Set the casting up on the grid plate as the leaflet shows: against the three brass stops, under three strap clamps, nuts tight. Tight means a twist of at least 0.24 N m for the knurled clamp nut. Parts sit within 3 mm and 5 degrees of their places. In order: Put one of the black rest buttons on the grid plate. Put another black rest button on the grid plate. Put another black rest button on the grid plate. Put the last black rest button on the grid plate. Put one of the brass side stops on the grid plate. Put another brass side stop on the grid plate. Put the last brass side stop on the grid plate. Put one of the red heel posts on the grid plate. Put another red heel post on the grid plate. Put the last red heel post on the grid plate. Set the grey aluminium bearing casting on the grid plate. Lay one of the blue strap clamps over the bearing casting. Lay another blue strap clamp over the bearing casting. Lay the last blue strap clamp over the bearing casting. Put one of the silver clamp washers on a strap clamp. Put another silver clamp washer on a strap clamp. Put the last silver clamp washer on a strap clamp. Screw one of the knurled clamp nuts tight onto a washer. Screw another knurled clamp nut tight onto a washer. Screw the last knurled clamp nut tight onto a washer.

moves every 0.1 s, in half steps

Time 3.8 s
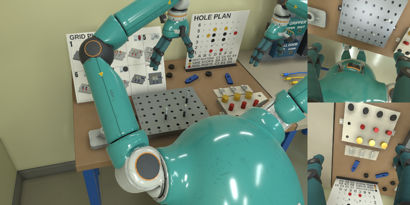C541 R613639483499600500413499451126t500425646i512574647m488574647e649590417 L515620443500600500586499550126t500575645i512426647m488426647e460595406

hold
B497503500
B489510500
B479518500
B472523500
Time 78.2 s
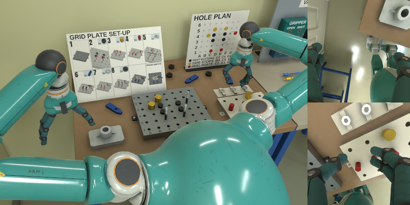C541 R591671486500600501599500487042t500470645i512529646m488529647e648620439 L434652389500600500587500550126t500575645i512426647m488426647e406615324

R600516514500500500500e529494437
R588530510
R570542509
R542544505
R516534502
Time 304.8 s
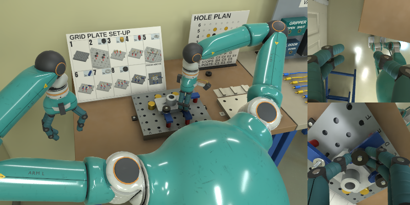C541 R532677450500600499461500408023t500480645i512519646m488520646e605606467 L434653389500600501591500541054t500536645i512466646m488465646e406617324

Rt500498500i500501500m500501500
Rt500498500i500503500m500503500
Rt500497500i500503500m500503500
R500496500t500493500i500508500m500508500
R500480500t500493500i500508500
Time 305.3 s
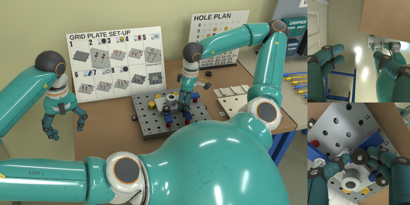C541 R532676450500600499460500408033t500475645i512524647m488525647e605605467 L434653389500600501591500541054t500536645i512466646m488465646e406617324

R502462506500496500500i500506500m500505500
R515462534500486500500
R531472569500474500500
R542484589500466500500
R546492597500462500500
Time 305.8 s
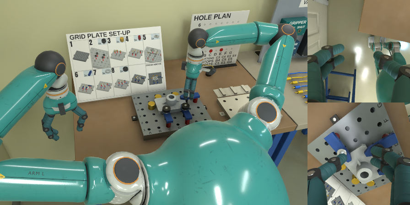C541 R538668463500600499477499403043t500470645i512530647m488530647e613608465 L434653389500600501591500541054t500536645i512466646m488465646e406617324

R546498599500460500500e534522493
R544502599502460500500e528516493
R544502599502460500500e518514496
R544502599500460498500
R544500599502462500500
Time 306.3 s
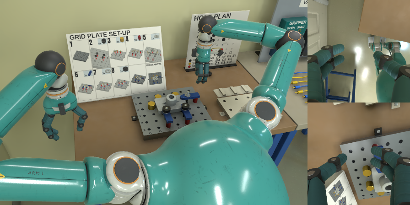C541 R550668491500600499514499401043t500469645i512530647m488530647e620613464 L434653389500600501591500541054t500536645i512466646m488465646e406617324

R544502597502462500500
R544502597502460500500
R544502599502460500500
R544506599502460500500
R542514597502462500500
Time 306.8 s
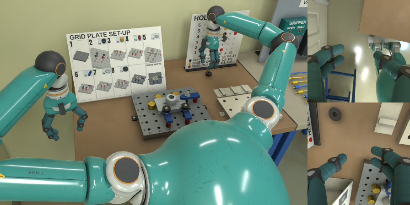C541 R562668518499600499549499413043t500469645i512530647m488530647e617617467 L434653389500600501591500541054t500536645i512466646m488465646e406617324

R540530593502464498500e464512521
R536546585502466498500e459514523
R527564563502474500500e472526521
R515574540502482500500
R506564520
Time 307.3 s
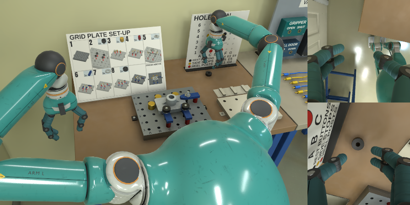C541 R570683538500600499570499429043t500469645i512530647m488530647e608623473 L434653389500600501591500541054t500536645i512466646m488465646e406617324

R502542506
R500522500
hold
hold
hold
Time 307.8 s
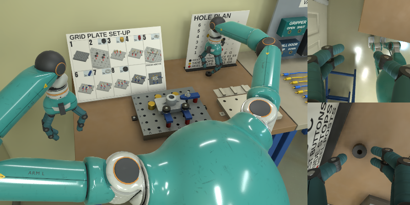C541 R571688538500600500571500429043t500469645i512530647m488530647e609625474 L434653389500600501591500541054t500536645i512466646m488465646e406617324

R498520500
R498540500
R498542498
R498530498
R500516500
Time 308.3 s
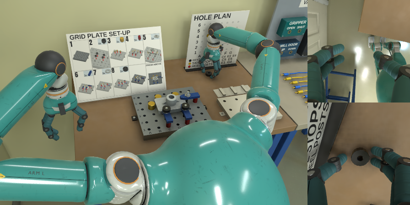C541 R570696538500600500571500429043t500470645i512530647m488530647e609628474 L434652389500600501591500541054t500536645i512466646m488465646e406617324

hold
Rt500499501
hold
Rt500503501i500496500m500496500
Rt500504500i500495500m500495500
Rt500505500
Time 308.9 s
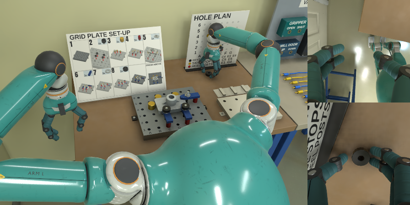C541 R570696539500600500571500429039t500471646i512528647m488526647e609628474 L434653389500600501591500541054t500536645i512466646m488465646e406617324

Rt500505500i500495500m500495500
R502504498t500505500i500495500m500495500
Rt500505500i500495500m500495500
Rt500505500i500495500m500495500
Rt500505500i500495500m500495500
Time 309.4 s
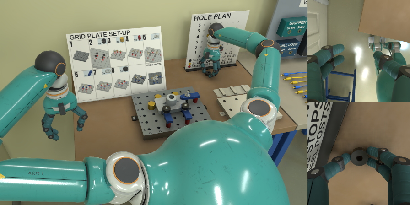C541 R570696538500600500571501429027t500476646i512522647m488520647e609628474 L434653389500600501591500541054t500536645i512466646m488465646e406617324

Rt500503500i500495500m500495500
R502504500t500505498i500497499m500497499
R502502500t500514495i500491497m500492497
R502500500t500521491i500485494m500486494
R502496500t500522491i500484494m500485494
R500490500i500483494m500484494
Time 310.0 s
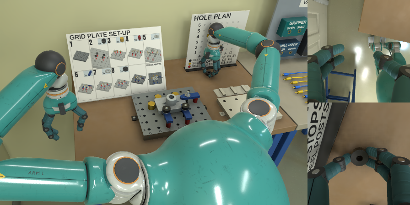C541 R570696538500600500571500429023t500479645i512520646m488519646e609628474 L434653389500600501591500541054t500536645i512466646m488465646e406617324

R498484500
R500480500
R500480500
R500486500
hold
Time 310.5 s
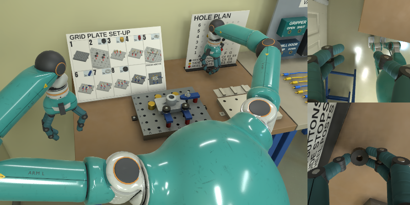C541 R570691538500600500571500429023t500479645i512520646m488519646e609627474 L434652389500600501591500541054t500536645i512466646m488465646e406617324

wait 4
R500502500
hold
hold
hold
R498480498
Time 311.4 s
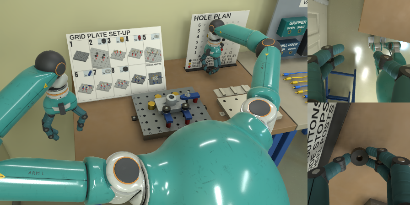C541 R570691538500600500571500429023t500479645i512520646m488519646e609627474 L434653389500600501591500541054t500536645i512466646m488465646e406617324

R496458494
R490436482
R485426466
R473432445e520462480
R461446429500498500500e527468477
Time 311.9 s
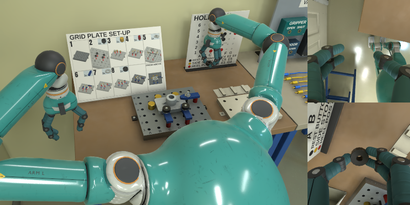C541 R565674529500600500571500429023t500479645i512520646m488519646e612620471 L434652389500600501591500541054t500536645i512466646m488465646e406617324

R456464417500492500500
R456482415498482500500
R463492431498458500500
R473496449498432502500
R479500460498420502500
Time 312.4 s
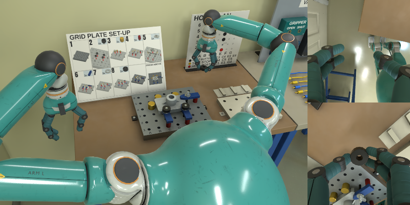C541 R556670510500600501593500462023t500479645i512520646m488518646e618617467 L434653389500600501591500541054t500536645i512466646m488465646e406617324

R481500464498416500500
R481500466498416500500e500494498
R481500466498418500500
R483498466498418500500
R483500466498418500500
